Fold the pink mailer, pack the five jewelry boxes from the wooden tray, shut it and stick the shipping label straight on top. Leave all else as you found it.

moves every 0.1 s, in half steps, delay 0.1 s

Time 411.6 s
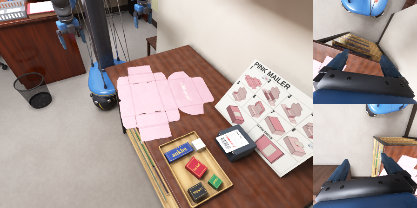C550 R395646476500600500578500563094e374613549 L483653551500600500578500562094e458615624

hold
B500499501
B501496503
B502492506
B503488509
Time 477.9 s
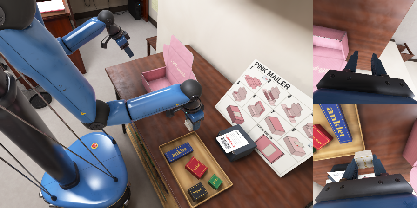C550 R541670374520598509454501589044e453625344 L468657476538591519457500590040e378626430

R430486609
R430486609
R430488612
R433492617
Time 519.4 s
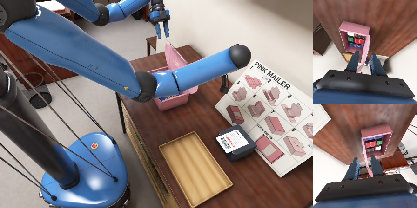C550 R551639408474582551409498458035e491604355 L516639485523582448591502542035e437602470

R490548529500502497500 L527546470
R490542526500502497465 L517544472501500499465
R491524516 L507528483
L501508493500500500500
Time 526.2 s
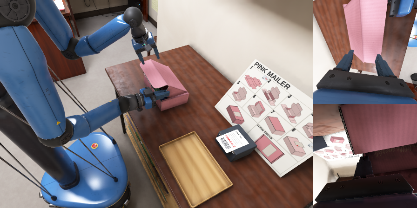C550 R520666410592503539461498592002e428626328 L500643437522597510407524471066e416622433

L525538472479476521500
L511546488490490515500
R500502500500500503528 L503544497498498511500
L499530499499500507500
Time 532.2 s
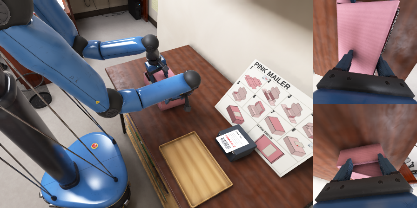C550 R526676408483591539409500459075e465620352 L507670435520598509411522460067e416622433

L455512479494500513500
L465520485494500513500
L480526490494500516500
L490524494494500516500
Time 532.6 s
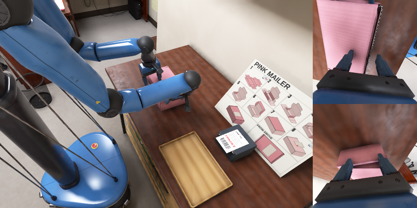C550 R526676408483591538409500459075e465620352 L499673432512599505410513459066e414623433

L497520497495500512500
L500516500
L501514501
L501512501
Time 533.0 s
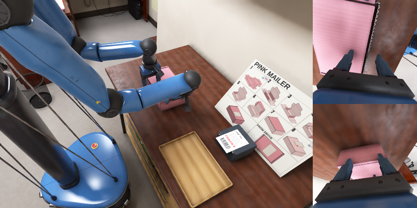C550 R526676408482591539409500459075e465620352 L499676431507600503409508459066e415622433

L501506501
hold
hold
R501488496 L504468501
R505456488497506497460 L504436504499506501460
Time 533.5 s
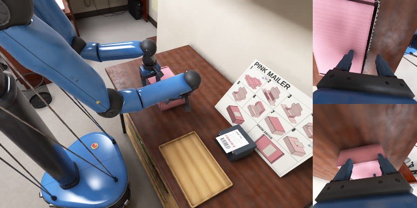C550 R526676408482591538409500459075e464620351 L498676431507600503409507459066e415622433

R515440474499528501460 L506432514500532500460
R520448453501554508460 L504446525501560499460
R525460445502568510500 L506462532501574499500
R529470440503574511468 L509476535501580499460
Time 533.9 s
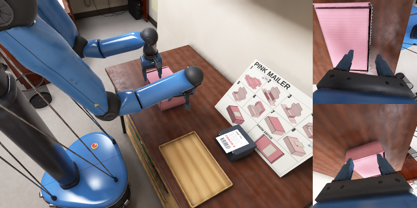C550 R530665401491590542401496486055e461622347 L500663436508600501401508490056e418622435

R532476440506578514500 L511482536503582497460
R532478440508580515500 L511484536504582496472
R532480440511578515500 L509482535504582496500
R532478440514578515500 L506482535505582494500
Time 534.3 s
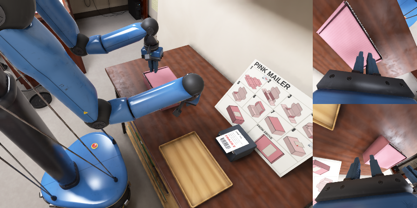C550 R537659387508588547411485544030e455624342 L502659444510599497414510550003e420621438

R532478440515578513500 L508482536505582491500
R530478439516578515500 L508482536505582491500
R530478439521576516500 L508482536507580493500
R532478440525576514500 L509484535508580491500
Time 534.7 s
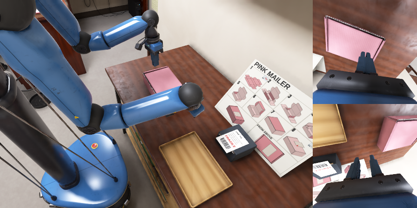C550 R544654374527584547453469583030e451625338 L504655452513599493460511591003e422620441

R532480440526574513500 L509484535509582490500
R533478439529574512500 L508482536509582490500
R532476440532574512500 L509482535509580490500
R529478440533572511500 L509482535511580488500
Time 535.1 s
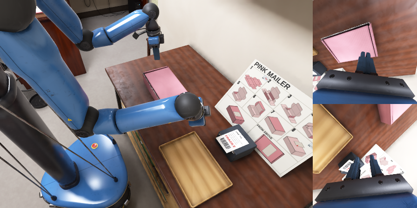C550 R552649360545578544507448585030e448626336 L506651460516598491521506598003e424618445

R530478439536570511500 L509482535512580487500
R532478440537570509500 L508484534512580487500
R528480445534564506500 L506484532512574487500
R523482450533556505500 L504486528511564488500
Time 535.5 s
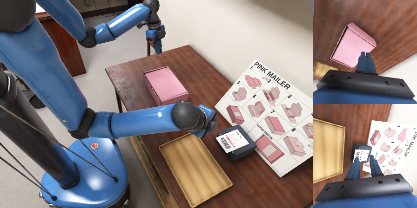C550 R558644346561571536550431552030e446626335 L508647468519597488573494568003e426616449

R516488464523540504500 L504490520508544491500
R509494481511522502500 L502494510504524496500
R504496493
R501498499501502499500 L501498501501502499500
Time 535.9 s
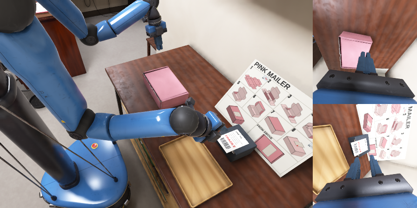C550 R561642340568567530562426527030e446626335 L509645471521597487589487544003e427616451

R500500500
hold
L499502499
R500510500e500508500 L497510500e500508500
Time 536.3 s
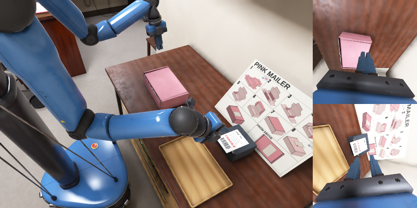C550 R561642340568567530561426526030e446626335 L509645471522597487589486544003e427616450

R500526500e500524500 L499524501e500524500
R500540500e500538500 L500540500e500538500
R500548500e499542501 L500550500e499542499
R500548500e497540500 L500548500e499542499
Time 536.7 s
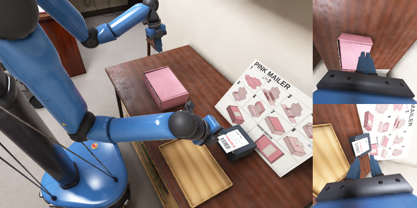C550 R561649340568567530561426526030e445633335 L509652471522597487589486544003e426623450

R500544500e500540500 L500544500e500540500
R497540500e500540500 L500540500e500540500
R497534500e500540500 L500534500e503540500
R500524500e506536500 L500522500e504534501
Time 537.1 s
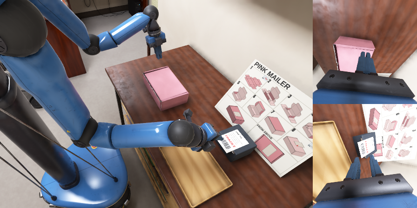C550 R561658340568567530561426526030e445642335 L509662471521597487589486544003e426632450

hold
hold
hold
hold
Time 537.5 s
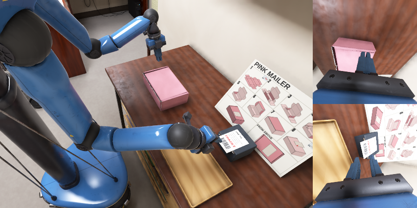C550 R562660340568567530561426527030e446644335 L509663471522597487589486544003e427634451

hold
R517524507509500478500
R533548514517500459500
R535552515519500455500
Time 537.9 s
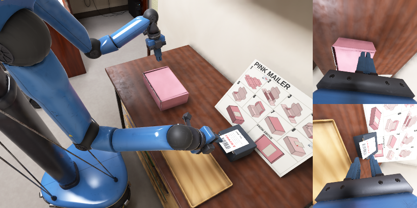C550 R564664341575558533553419523030e442645336 L509664471522597487589486544003e427634450

R536542513516502461500
R533530511510502474500
R530516511505502488500
R530508511
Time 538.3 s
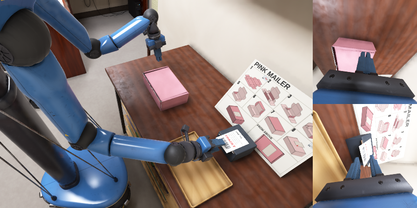C550 R572672344586535537532406514030e443645335 L509664471522597487589486544003e427634450

R528506511500500500470
R516502509
hold
hold
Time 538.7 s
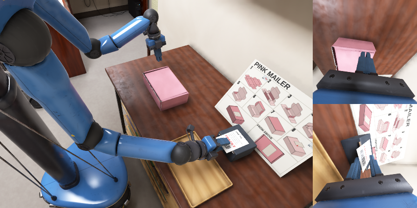C550 R576673346586535537532406514015e447644335 L509664471522597487589486544003e427634450

hold
R499502499500500500500
R497496497
R488474495
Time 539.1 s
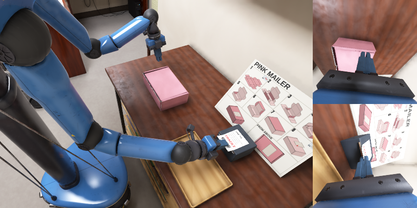C550 R576673346586534537531406514000e447644335 L509664471522597487589486544003e427634451

R476446494
R453420504499498504500
R438408522498496511500
R431428562496492520500
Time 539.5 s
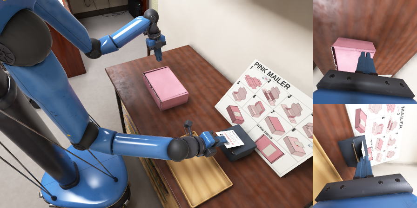C550 R569660346585537537534407515000e439645336 L509664471521597487589486544003e427634450

R431456599493490526500
R429474613490492526500
R427480615489496522500
R427482615490498515500
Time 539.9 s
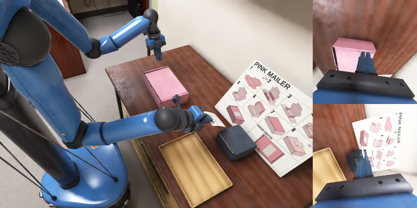C550 R554650367575554538549416522000e434645337 L509664471521597487589486544003e427634450

R426488616491500508500
R426494616492502503500
R426500616494502498500
R426508616498502490500
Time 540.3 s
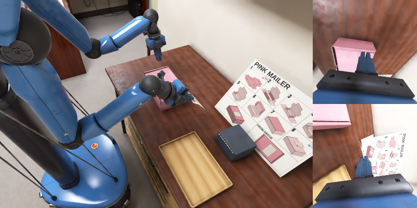C550 R538648392573560533553420527000e431645336 L509664471522597487589486544003e427634450

R427514615502502486500
R429516613507500483500
R429518613511498478500
R431520605517498478500
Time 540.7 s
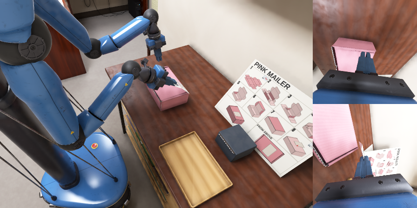C550 R522651417580550532544414524000e432645335 L509664471521597487589486544003e427634450

R440520591519496479500
R460516563513496485500
R479508535508496491500
R492504515
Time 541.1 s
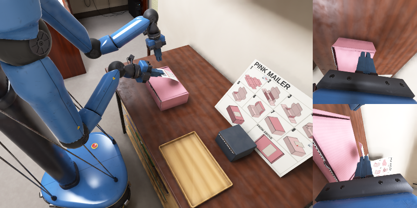C550 R511655434586534538531406515000e433645337 L509664471522597487589486544003e427634450

R497502503
hold
hold
R503520497501500501500
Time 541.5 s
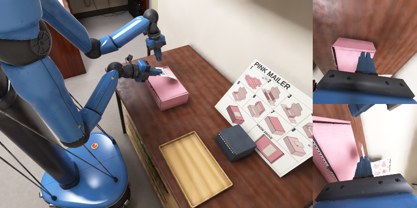C550 R510655435586533539530406515000e433645337 L509664471522597487589486544003e427634450

R502538494501502501500
R500540494
R496536496
R493536496
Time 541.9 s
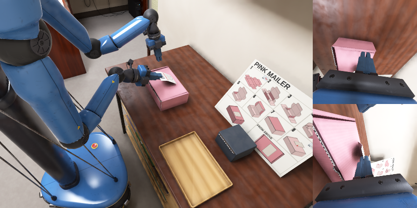C550 R510663434586534539531406514000e433645336 L509664471522597487589486544003e427634450

R490534496
R491530498
R494524498500500500514
R497514497500500500510
